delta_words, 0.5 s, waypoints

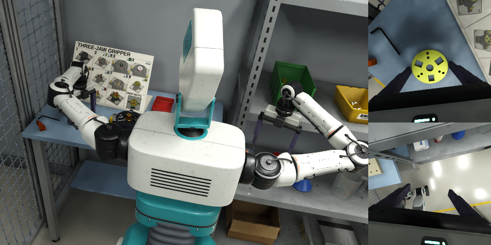R 448 787 997, 0 100 0, 88 0 -47, 128. L -387 954 1304, 0 100 0, 60 0 80, 128. Base. Camera 969, 7 58 81, 99 -12 0

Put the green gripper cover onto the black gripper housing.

R right 0 L left 1 near 1 tipaway 0 close 20 B500500500
